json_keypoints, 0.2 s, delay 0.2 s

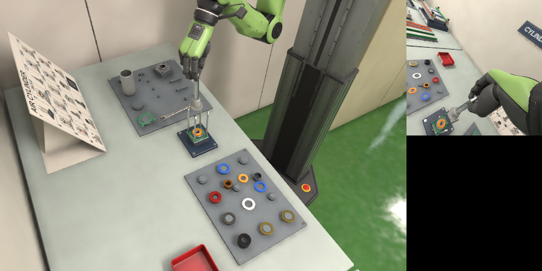R 480 -96 296, 3 -1 -100, 96 27 2, 7, tips 15 35 124, 24 58 125, 7 56 126, -10 43 55. Base. Camera 965 419 881, -46 -45 -77, -73 69 3
{"arm": {"points": [476.4, -94.8, 415.9, 466.4, -99.9, 295.7, 492.6, -92.5, 296.3], "thumb": [15.0, 35.1, 124.1], "index": [24.3, 58.1, 124.9], "middle": [6.8, 56.4, 125.5], "ring": [-10.0, 42.7, 55.4]}, "base": [0.0, 0.0, 0.000]}

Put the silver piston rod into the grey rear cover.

{"arm": {"points": [476.3, -94.2, 416.6, 469.8, -98.7, 296.5, 489.0, -93.3, 296.9], "thumb": [15.5, 48.1, 120.1], "index": [22.6, 51.5, 123.1], "middle": [5.8, 48.5, 121.6], "ring": [-10.0, 42.8, 55.3]}, "base": [0.0, 0.0, 0.024]}
